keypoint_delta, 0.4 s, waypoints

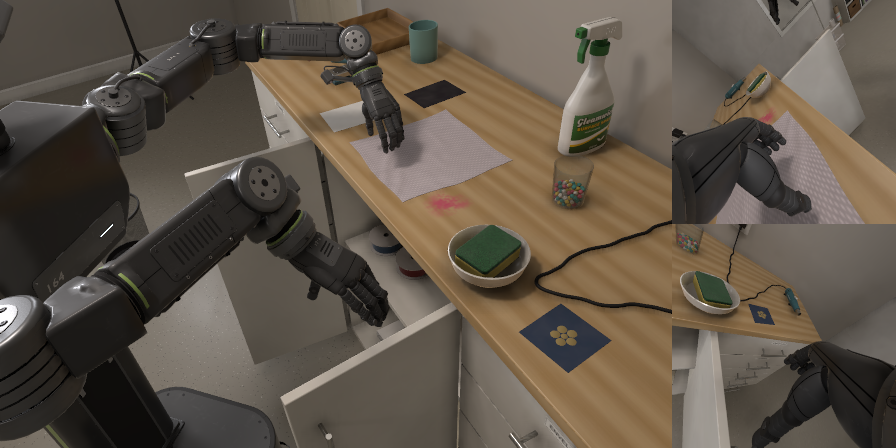R -55 547 494, 0 100 0, 94 0 -35, 81, tips 13 -10 103, 18 89 104, 3 90 105, -11 90 102, -24 88 86. L 13 629 1020, 1 100 -1, -40 2 92, 68, tips 13 1 104, 18 -80 105, 3 -80 105, -10 -80 102, -23 -78 91. Camera 1562, -8 64 76, 99 13 0

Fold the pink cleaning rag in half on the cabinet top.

R500500500 L498532507500500496496501504t500501500i500499500m500500500r500500500l500498499
